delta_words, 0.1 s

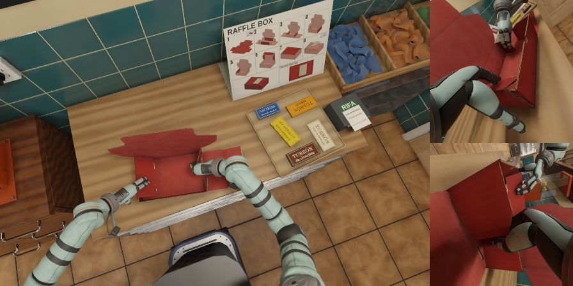R -59 972 218, -24 86 46, -96 -14 -23, 0, tips 14 35 104, 18 45 105, 4 41 105. L -268 950 112, 12 98 14, -65 18 -74, 81, tips 13 10 103, 17 -89 104, 4 -90 105. Base. Camera 1010, 0 95 30, 100 -1 0

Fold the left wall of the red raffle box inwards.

R left 1 down 6 away 1 tipaway 0t496529483i498476486m500489493 L left 8 down 1 away 6 tipnear 1 cw 9t500500500i500499500m499502501 B500500500
